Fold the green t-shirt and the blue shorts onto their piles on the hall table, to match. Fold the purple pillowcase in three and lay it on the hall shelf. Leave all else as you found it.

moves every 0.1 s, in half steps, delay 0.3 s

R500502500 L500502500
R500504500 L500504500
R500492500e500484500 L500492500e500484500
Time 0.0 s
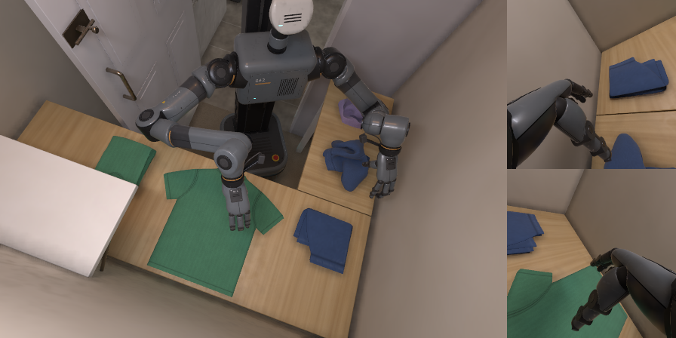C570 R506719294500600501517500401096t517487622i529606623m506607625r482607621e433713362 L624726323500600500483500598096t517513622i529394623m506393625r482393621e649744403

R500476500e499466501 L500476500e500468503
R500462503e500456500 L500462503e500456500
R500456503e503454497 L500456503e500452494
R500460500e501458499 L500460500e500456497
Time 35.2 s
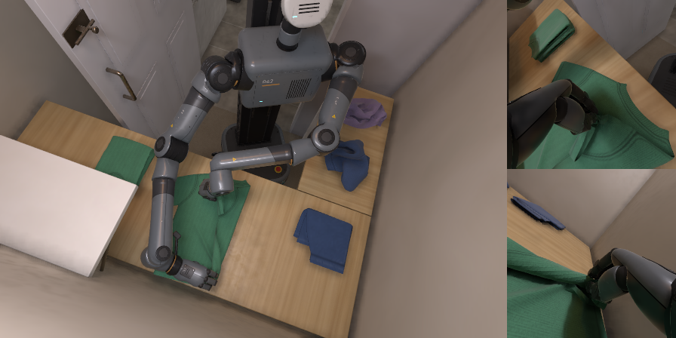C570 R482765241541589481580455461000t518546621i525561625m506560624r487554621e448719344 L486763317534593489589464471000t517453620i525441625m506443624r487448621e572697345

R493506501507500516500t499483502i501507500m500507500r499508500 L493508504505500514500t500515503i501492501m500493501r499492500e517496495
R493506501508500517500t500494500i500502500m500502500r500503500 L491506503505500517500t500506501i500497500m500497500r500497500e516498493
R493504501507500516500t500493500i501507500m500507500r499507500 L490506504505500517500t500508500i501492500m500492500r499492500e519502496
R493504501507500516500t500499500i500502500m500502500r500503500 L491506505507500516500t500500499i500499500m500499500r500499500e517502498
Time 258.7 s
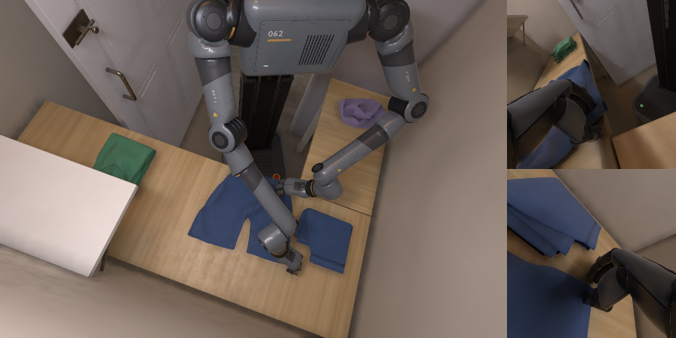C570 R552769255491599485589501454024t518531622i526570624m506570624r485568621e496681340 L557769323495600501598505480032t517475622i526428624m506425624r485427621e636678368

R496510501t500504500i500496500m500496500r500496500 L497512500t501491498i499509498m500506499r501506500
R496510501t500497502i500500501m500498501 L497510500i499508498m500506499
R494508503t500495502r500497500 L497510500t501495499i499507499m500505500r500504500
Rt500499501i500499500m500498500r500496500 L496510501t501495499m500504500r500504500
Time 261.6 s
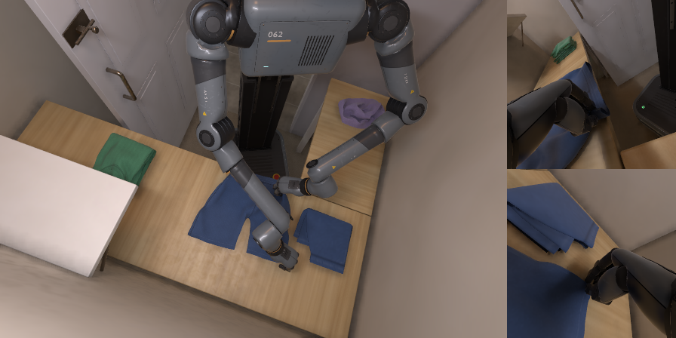C570 R547765257492599485589501454000t518543621i525558624m506555623r487553621e486686343 L552767324497600501598503480000t517458621i524443624m506444624r487447621e635679367

R479472506500500494500t500506498i500494498m500498499r500499500 L486484505499498496500
R474472508497500494500t501508497i499493497 L483486505499500496500
R470472509497500494500t500506498i500494498 L480484508497500494500
R466470510499500493500t501508497 L477482508499500493500
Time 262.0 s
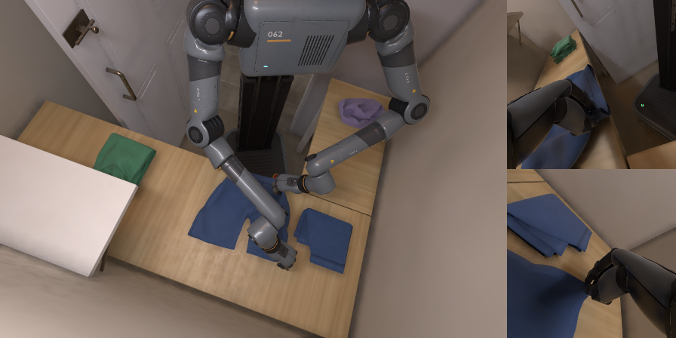C570 R545757258496599484589496454000t518542622i524557624m506556624r487553621e478688346 L550762325501600499598499480000t517458621i524443624m506444624r487447621e636678367

R459472512499500493500t501510496i499492497m500497499 L474484508499500493500
R454476513499500493500t501512496i499491497 L470484509497500494500
R452476513499500493500t502514494i499490496m500496498 L466486510497500494500
R449478515497500494500t502515494i499489496 L464488512497500494500
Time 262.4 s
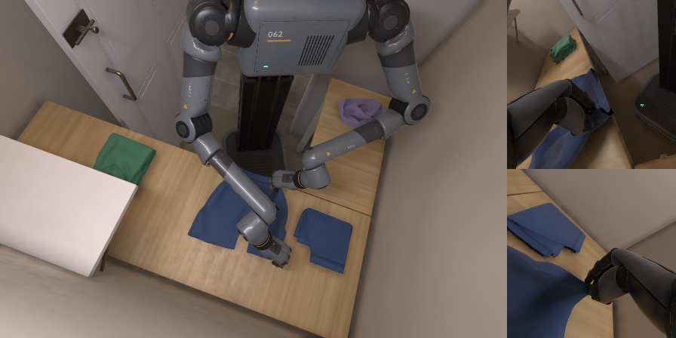C570 R537748260501598482588490454000t517543622i524557624m506555624r487552621e465689352 L545756326506600498598494480000t517458621i524443624m506444624r487447621e635677365

R444482517497500494500 L463490513496500493500i499511496
R440486518499500493500 L460494513497502491500
R436490519499500493500 L459496512499500493500
R433496519499500493500 L459498512497500494500m500504498
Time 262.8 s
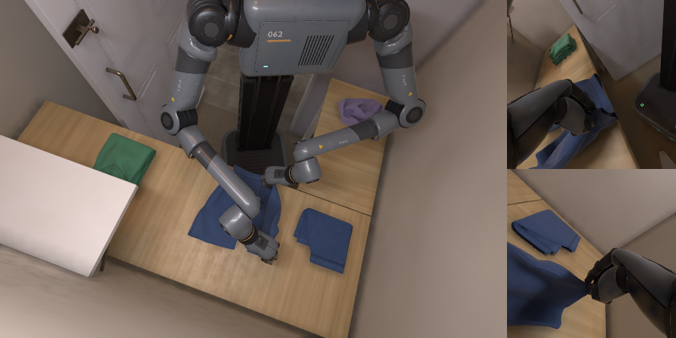C570 R528741262506598480588486454000t517543622i524558624m506555623r487552621e457688357 L539752328510599496598490481000t517458621i524443624m506444624r487447621e632679364

R449500515500500494500 L469502510497500494500
R477504508500500497500
Rt502512496i499490497m500497499 L499506501
Rt501505498i499494498m500498500
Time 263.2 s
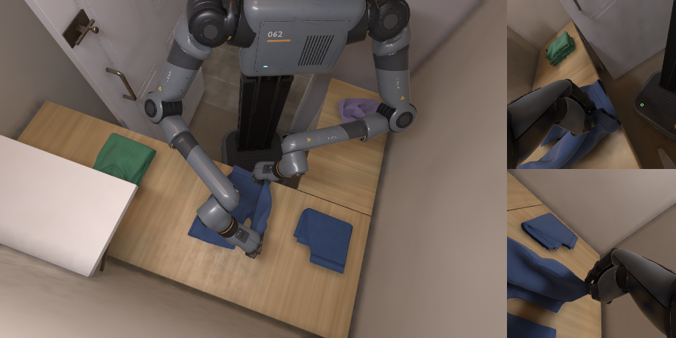C570 R514737267511597479587480455000t517544622i524558625m506555623r487552621e445686364 L530749331515599494597484480000t517458621i524443624m506444624r487447621e625681361

Rt501504499m500499500r500499500
Rm500498499
hold
R497508500
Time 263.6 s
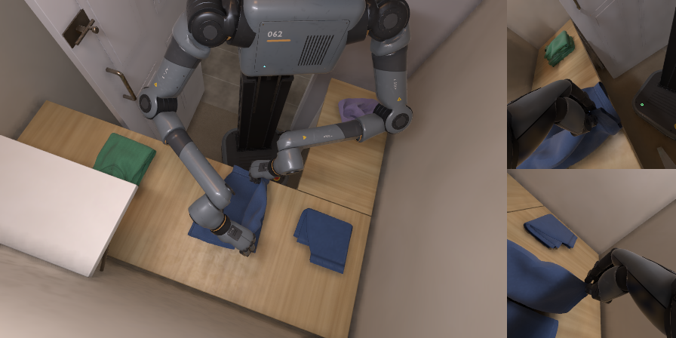C570 R511737268512597479587479455000t517543622i524558625m506555624r487552621e443685366 L528748331517598493597482481000t517458621i524443624m506444623r487447621e624682361

hold
R500508500
hold
hold
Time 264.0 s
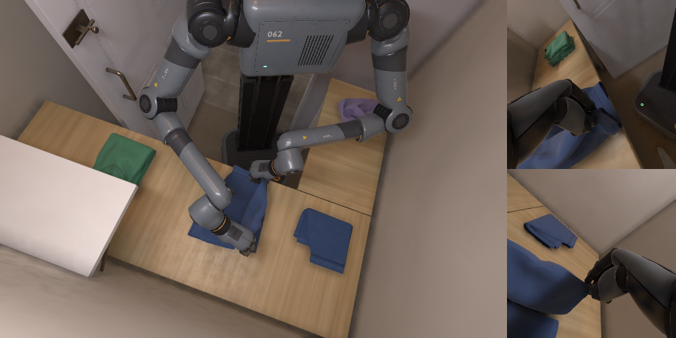C570 R511737268512597479587479455000t517543622i524558625m506555624r487551621e443685365 L528748332517598493597482481000t517458621i524443624m506444623r487447621e624682361

hold
R471508508500500497500 L481508507500500497500
R444508517497500494500 L464506512497500494500
R431514521496500493500 L456508514496500493500
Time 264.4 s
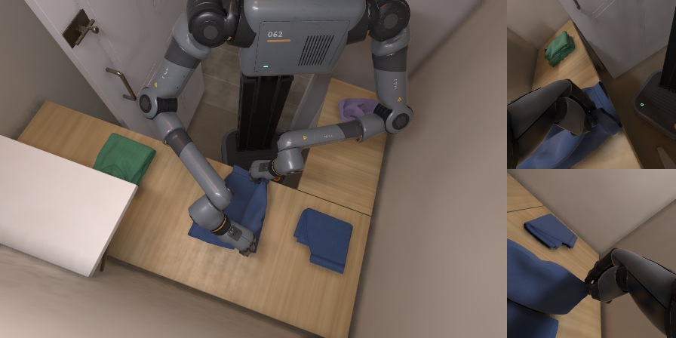C570 R511737268512597479587479455000t517543622i524558625m506555624r487551621e443685366 L528748332517598493597482481000t517458621i524443624m506444623r487447621e624682361

R432520518497500491500 L456510514497500491500
R437524518499500493500 L460512513497500491500
R444528517499500493500 L463516510497500494500
R449532515499500493500 L467520509497500494500
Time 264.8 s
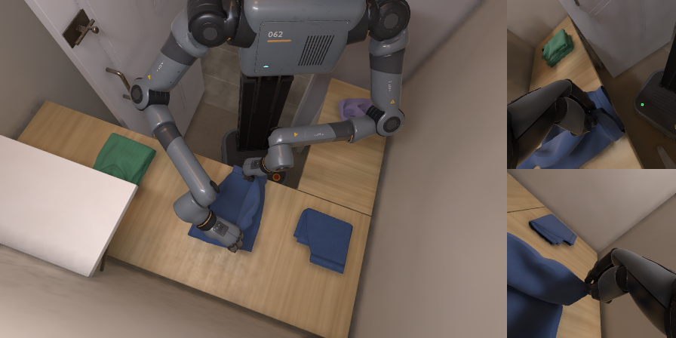C570 R497738271517596477585474455000t517543622i524558625m506555624r487551621e435681372 L520749334522597492595477481000t517458621i524443624m506444623r487447621e615684358

R450534517497500494500 L470522512497500494500i499511496
R454538516497500494500 L471522510497502494500
R461542512499500493500 L476524509497502494500
R467542509499500493500 L480526508497500494500r500501500
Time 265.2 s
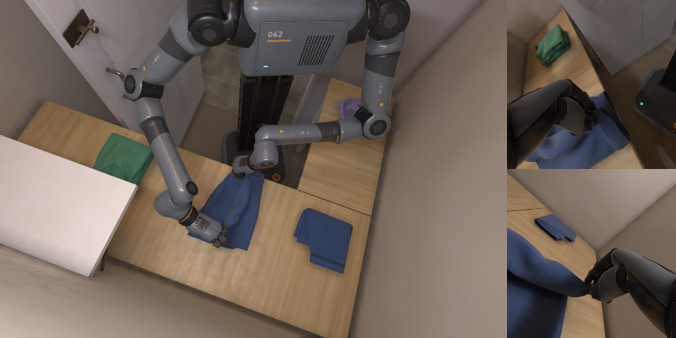C570 R487742274521594475584469455000t517543622i524558625m506555624r487551621e433680376 L513751336526596490594472482000t517458621i524443624m506444623r487447621e608686357

R473542509499500496500 L484526507497500494500
R476544509499500496500 L487526507499500496500
R477544508499500496500 L487526507499500496500
R483542505499500496500 L489526505497500494500
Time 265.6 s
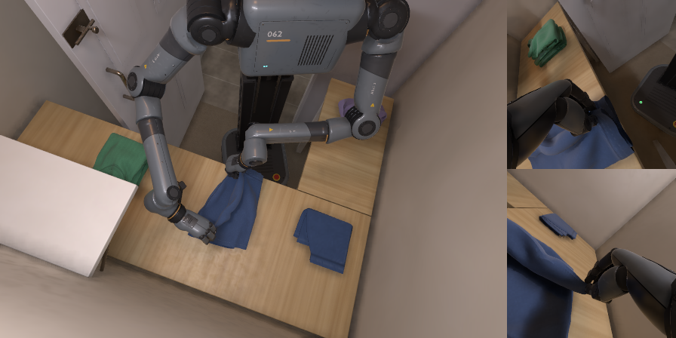C570 R478751277526593474582464456000t517543622i524558625m506555624r487551621e434682380 L508755338532594488592467482000t517458621i524443624m506444623r487448621e600687357

R486540502499500496500 L491526503
R490540501499500496500 L493526501497500497500
R494538500499500496500 L497526500499500496500
R499536501 L497524500499500496500
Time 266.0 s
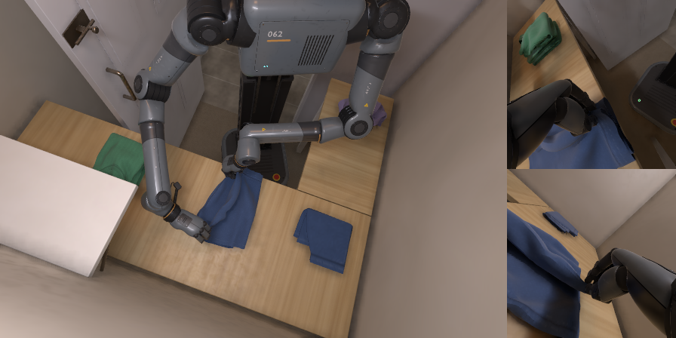C570 R474758279530591473581461456000t517543622i524558625m506555624r487551621e437685379 L506759339535593487591463482000t517458621i524443624m506444623r487448621e596687357

R499532501499500499500 L499522499
R499522501499500499500 L500516500
R500512500
hold
